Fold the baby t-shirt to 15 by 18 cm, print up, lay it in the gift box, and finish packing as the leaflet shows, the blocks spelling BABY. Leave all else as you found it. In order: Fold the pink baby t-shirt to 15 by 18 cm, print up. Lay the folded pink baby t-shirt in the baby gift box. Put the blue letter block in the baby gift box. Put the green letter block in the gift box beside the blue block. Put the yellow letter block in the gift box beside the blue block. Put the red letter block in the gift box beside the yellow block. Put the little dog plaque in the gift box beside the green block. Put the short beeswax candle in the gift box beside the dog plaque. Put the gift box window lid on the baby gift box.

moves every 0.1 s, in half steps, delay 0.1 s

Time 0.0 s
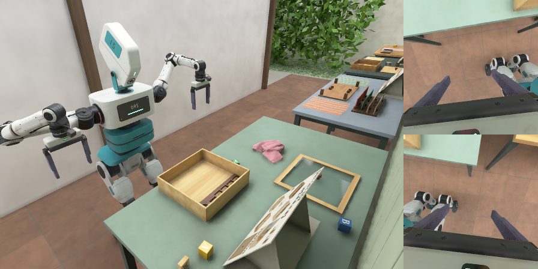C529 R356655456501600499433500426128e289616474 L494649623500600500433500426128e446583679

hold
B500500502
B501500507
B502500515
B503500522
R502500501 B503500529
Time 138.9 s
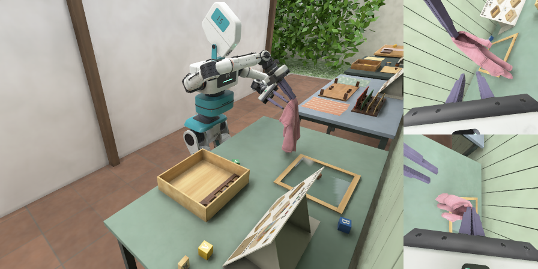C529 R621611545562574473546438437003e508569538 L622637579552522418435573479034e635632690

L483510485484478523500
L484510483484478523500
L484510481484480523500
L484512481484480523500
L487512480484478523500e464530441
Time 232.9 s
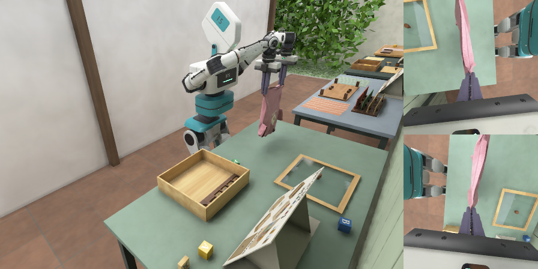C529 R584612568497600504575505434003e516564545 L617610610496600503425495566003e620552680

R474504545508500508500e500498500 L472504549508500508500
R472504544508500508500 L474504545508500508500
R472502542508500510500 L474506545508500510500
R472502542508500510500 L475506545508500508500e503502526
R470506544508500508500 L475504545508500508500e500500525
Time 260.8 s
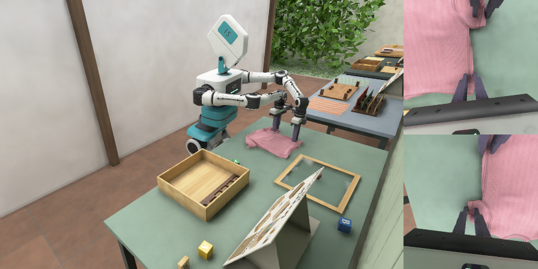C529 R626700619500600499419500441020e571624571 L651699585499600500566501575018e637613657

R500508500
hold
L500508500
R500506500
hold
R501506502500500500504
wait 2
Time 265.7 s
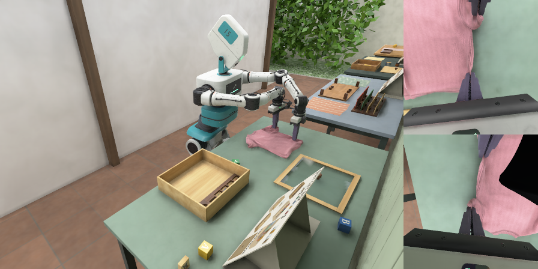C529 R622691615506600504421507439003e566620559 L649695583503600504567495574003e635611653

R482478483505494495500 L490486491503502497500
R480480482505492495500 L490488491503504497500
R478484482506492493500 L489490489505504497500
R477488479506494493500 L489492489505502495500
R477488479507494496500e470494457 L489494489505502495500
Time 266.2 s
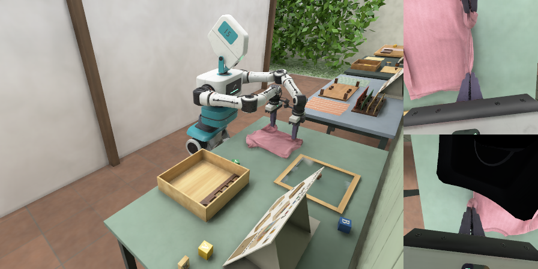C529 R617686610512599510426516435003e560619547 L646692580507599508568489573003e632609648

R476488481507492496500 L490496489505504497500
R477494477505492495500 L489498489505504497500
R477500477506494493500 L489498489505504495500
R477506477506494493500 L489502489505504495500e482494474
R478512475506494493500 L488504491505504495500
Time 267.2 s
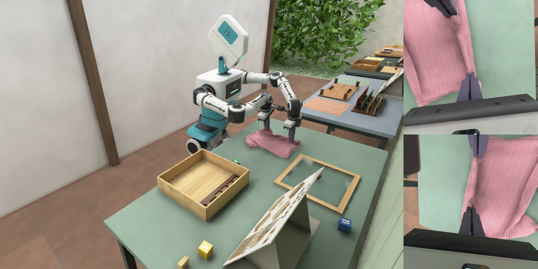C529 R605689598523594524438534429003e539625527 L640693574516597519572476565003e622611635

R483524485506494493500 L491510494505502495500
R486528484506494493500 L493512494505502497500
R487528486504496493500 L495512495505502497500
R490522491504496493500 L497510495505502497500
R491516494 L497508497503502497500
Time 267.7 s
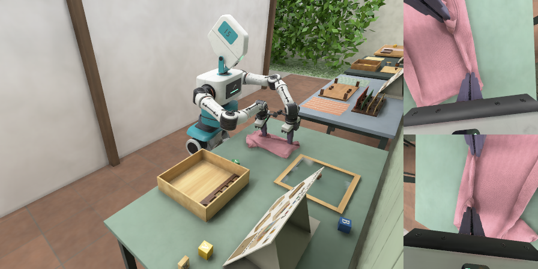C529 R601697594529591530444541428003e530631522 L638696573520595524572470563003e618614630

R495510497 L499504498
R498504499500500500500
hold
hold
L500500500498498501514
L500500500495498505513
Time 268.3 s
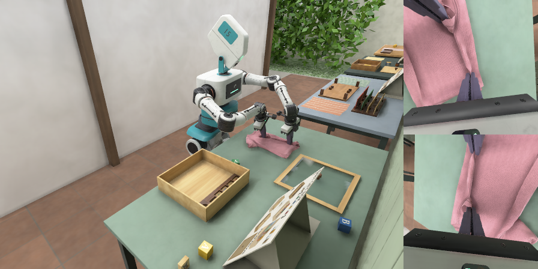C529 R601697594529591530444542428003e528632521 L638696572520595523572470563003e618614630

L501500498490498508500
L501498498487498509523
L501498498487498511500
L499500496487498511524
L498502493488500513500
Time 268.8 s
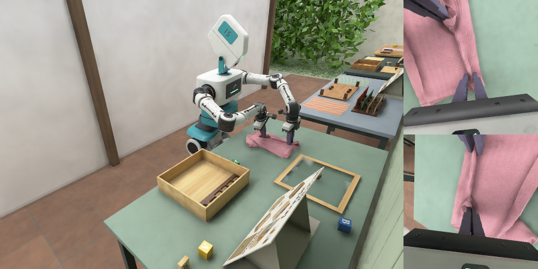C529 R601697594529591530444542428003e528632521 L638696572512598513572482567016e624613637

L500502494488500513500
L500502492487500511500
L501502488487500511500
L506502485492500508500
L510502484e492502492
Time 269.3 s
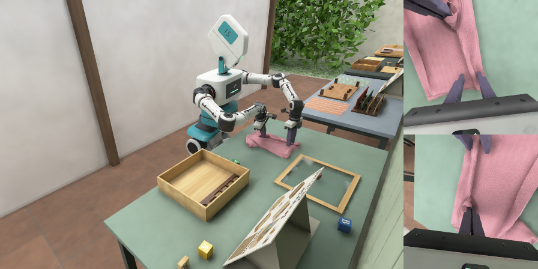C529 R601697594529591530444541428003e528632521 L638697569501600502574498568040e628615642

L513502483
L516500479498500499500
L518502480
L518502480
L518502480
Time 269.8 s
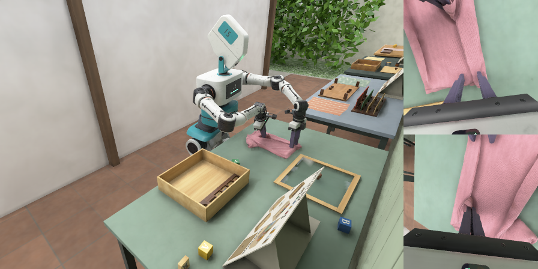C529 R601697594529591530444541428003e529632521 L642697564500600500574500568040e624618636

L519502482
L519500482
L517500482
L515500483
L509502488
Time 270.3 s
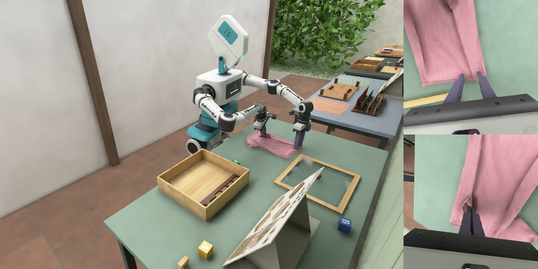C529 R601697594529591530444541428003e529632521 L647697559500600500574500568040e614623626

hold
hold
hold
hold
hold
hold
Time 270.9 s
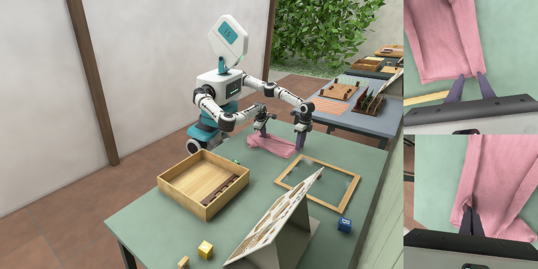C529 R601697594529591530444541428003e528632521 L648697558500600500574500568040e611624625

hold
R500500500497500503515 L501494498e480504488
R501498498492500506525 L502486499e479500486
R499498498487500511500 L500486500e491496494
R498500499484500514500 L502488501e497496497
R500500500489500510500
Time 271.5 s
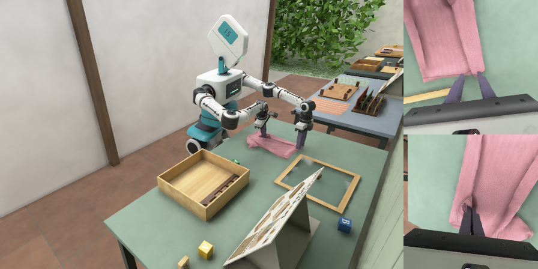C529 R601697594521595522441530425022e535628525 L648695558500600500574500568040e608624623

hold
R499500498
L498500499
hold
hold
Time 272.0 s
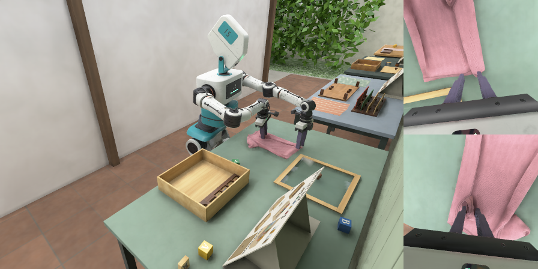C529 R601697593520596521441529424028e536628525 L648695558500600501574500568040e608623623

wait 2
R498500499495500505500 L501494502500498500500e530486520
R495500497489498510505 L497486510500496500500e553472541
R489500489482498514500 L497476520500490500500e558462547
R479500478478500519500 L496468524499484502500
R476496475481500518497 L497462528499478502500
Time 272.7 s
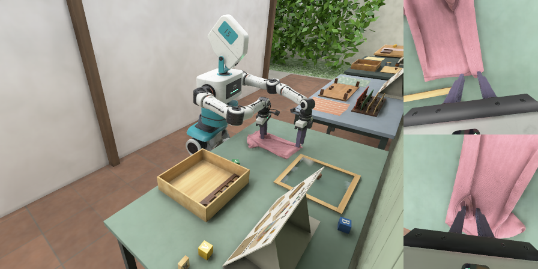C529 R598697591512599511440515422033e542624529 L648691561500600500570499572040e620616632

R474490472484500514500 L496464532499472502500
R476480473487498511500 L497468532500470500500
R478472473492496506500 L498474531500470500500
R482472474497484503500 L496478530501470502500
R485474471499474502500 L496482530501470502500e516476531
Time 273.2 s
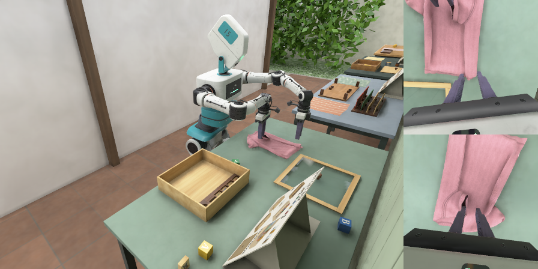C529 R592692584501600499442500419030e542619528 L647682570500600500548500588040e629608644

R485476469500470500500 L497484528500470500500e514472526
R485476469500468500500 L495488526500470500500
R485476469499468502505e473480484 L496488524501470502500
R485476469499468502500e473484484 L498488524501470502500
R484476469500468500500e469490483 L498488524500472500500
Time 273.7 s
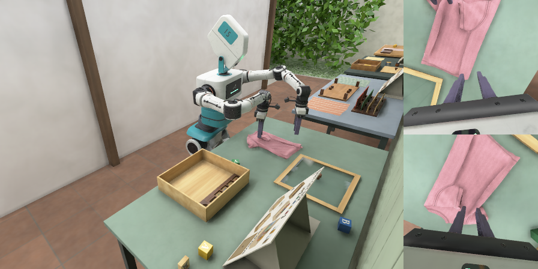C529 R588685575501600499468500405030e534615523 L646678578500600500520500598040e632602651

R484476469498468499500 L496488524500472500500
R485474469498468499497 L496488524502470501500
R485474469499468502500 L496486524502470501500
R486476467499470502500 L494488523500472500500
R488480468500470500500 L494488523500470500500
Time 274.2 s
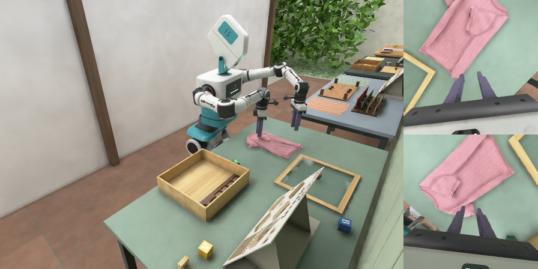C529 R584678567501600499499499400035e525612520 L644674585500600500491500600040e635598659

R495484472500468500500 L488492522499470502500
R503488474500468500500 L481496518501470502500
R509492475500468500500 L473500516502470501500e497482512
R513498475499468502500 L467502514500470500500e497480510
R515498475498470501500 L466500512500470500500e497484510
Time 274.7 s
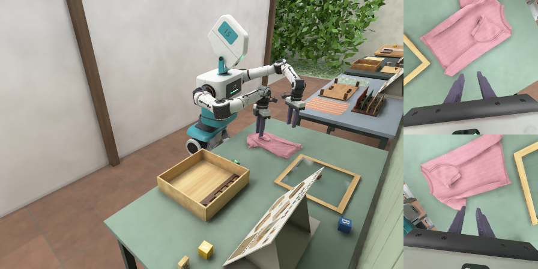C529 R585674559501600500533500406032e522613518 L637673591500600500460500592040e635594664

R516498477498470499500 L466502512500470500500e496484507
R517498476501468498500 L464500511500470500500
R515498475500468500500 L465500513501470502500
R514500477500468500500 L465500513501468502500
R516500477500468500500 L464500511500468500500
